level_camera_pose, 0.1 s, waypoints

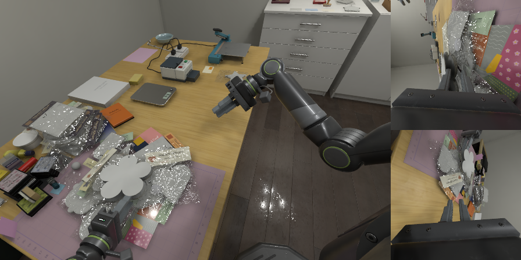R 51 414 473, -80 56 -20, -57 -82 -4, 14. L -243 544 222, 21 35 91, -14 93 -32, 23. Camera 1352, -5 73 69, 100 6 0
R513604368420556480443418496014 L439636305521535591486593468023

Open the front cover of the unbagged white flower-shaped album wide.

R513603368420557480443418496014 L440637307521535592486594468023
